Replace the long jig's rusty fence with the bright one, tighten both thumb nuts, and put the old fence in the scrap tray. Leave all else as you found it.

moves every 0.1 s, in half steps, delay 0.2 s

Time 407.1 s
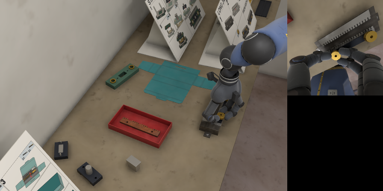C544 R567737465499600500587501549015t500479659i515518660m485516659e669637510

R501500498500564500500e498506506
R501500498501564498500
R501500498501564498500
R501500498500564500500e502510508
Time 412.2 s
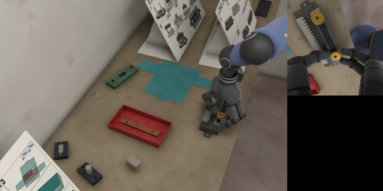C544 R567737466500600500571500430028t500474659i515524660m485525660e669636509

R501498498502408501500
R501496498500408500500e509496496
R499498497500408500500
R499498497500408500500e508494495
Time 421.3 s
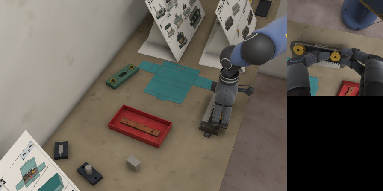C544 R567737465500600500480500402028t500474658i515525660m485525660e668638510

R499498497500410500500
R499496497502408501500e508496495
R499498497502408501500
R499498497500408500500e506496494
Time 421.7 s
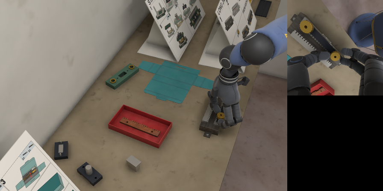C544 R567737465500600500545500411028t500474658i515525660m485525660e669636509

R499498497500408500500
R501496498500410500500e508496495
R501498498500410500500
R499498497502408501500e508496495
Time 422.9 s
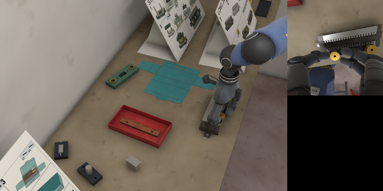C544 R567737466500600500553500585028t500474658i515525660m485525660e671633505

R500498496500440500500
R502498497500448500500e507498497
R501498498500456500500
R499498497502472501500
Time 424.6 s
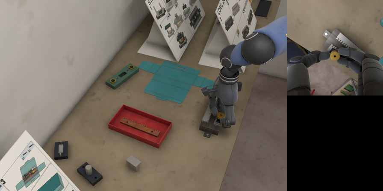C544 R567737466500600499480501598019t500474659i515517661m485515661e671634506

Rt500512495i500491496m500493495
Rt500509496i500493497m500493496
Rt500508497m500493497
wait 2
R499496497500514500500
R499496497500528500500
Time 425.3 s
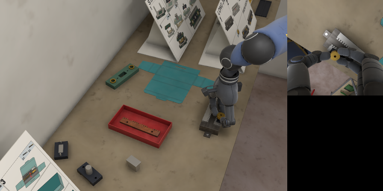C544 R567737466500600499480500598016t500477658i515516660m485515660e671634506

R499496497500538500500e501502503
R499496497500544500500
R499498497500548500500t500509496i500493497
R499498497500552500500i500492497m500491496
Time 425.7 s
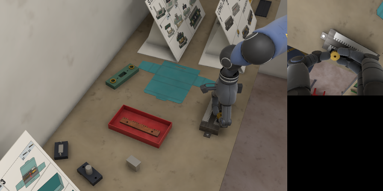C544 R567737466500600499503501600016t500477659i515516660m485515660e671634506

R499498497500558500500t500511495e500504504
R499498497500562500500i500491496m500490495
R499498497500564500500
R501498498500568500500e498508506
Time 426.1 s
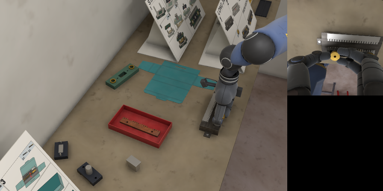C544 R567737466500600499544501590015t500477659i515515660m485515660e670635508

R501498498501572498500
R499498497501574498500
R499498497500578500500e500508507
R501498498500580500500
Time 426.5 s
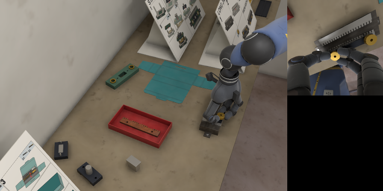C544 R567737466500600500584500554015t500477659i515515660m485515660e669636509

R499498497500580500500e500508507
R499498497500582500500
R501498498500582500500e499508509
R499498497500582500500
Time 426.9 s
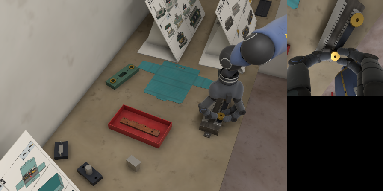C544 R567737466500600500600500496015t500477659i515515660m485515660e669637510

R499498497500582500500e498508506
R501498498500582500500
R501496498501580498500
R501498498501580498500e497506508
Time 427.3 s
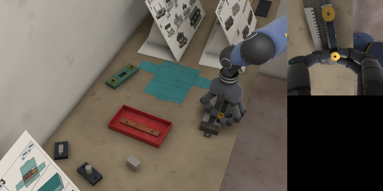C544 R567737465500600500578500437015t500477659i515515660m485515660e668639511

R501498498500578500500
R501496498500576500500e503508507
R501496498500574500500e509490489
R500496496502570501500e515480481
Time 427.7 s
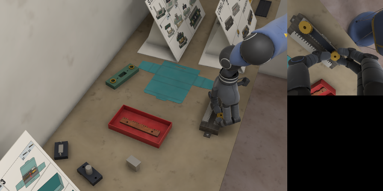C544 R567737465500600500528500404015t500477659i515515660m485515660e667640512

R499496497500566500500e509490489
R499496497500564500500
R499496497500560500500
R499496497500554500500e502506508
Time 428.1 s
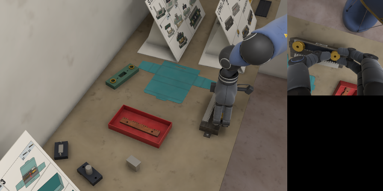C544 R567737465500600500475500403015t500477659i515515660m485515660e668637509

R499498497500548500500
R499498497500544500500
R501498498500540500500
R501498498500532500500e503504502
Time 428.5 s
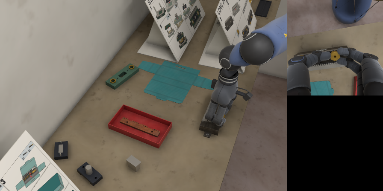C544 R567737465500600500438500421015t500477659i515515660m485515660e668638511

R499498497500518500500
hold
hold
Rt500508495i500494497m500493496
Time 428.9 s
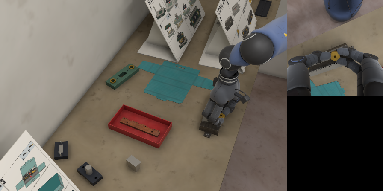C544 R567737465500600500424500435015t500477659i515515660m485515660e668639511

Rt500503499i500498499m500497499
Rt500499500i500501500m500501500
Rt500498500i500502500m500502500
Rt500497500i500503500m500503500
Rt500496500i500504500m500504500
Rt500495500i500509499m500509499
Rt500498500i500508500
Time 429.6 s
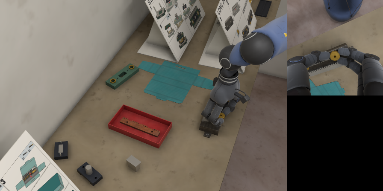C544 R567737465500600500424500435021t500474659i515518660m485517661e668639511

Rt500502500i500505500m500505500
Ri500501500
R501496498500498500500
R501496498500482500500
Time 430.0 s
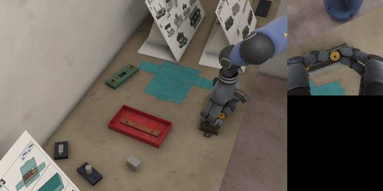C544 R567737465500600500424500435030t500472659i515525660m485525660e668639511

R499498497502466501500
R499498497502454501500e502498497
R501498498501444498500
R501498498500436500500e505496496
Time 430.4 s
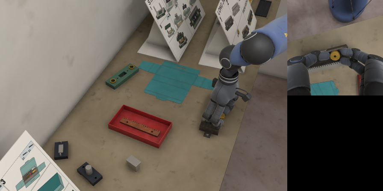C544 R567737465500600500437500422029t500474659i515525660m485525660e668639511

R499498497500430500500
R502498497500424500500
R499498497500420500500e508498495
R499498497500414500500
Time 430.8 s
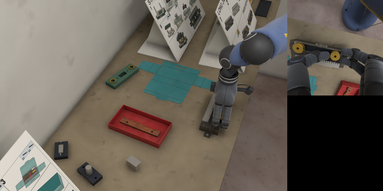C544 R567737465500600500484500401029t500474659i515525660m485525660e668637510

R500496496502410501500e507494493
R499496497502408501500
R501498498500408500500e508496495
R501500498500408500500
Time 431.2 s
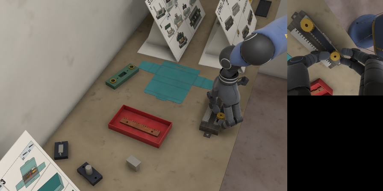C544 R567737465500600500549500413029t500474659i515525660m485525660e669636508

R501498498500408500500e508496495
R499496497500410500500
R499496497502410501500e508496495
R499498497502408501500
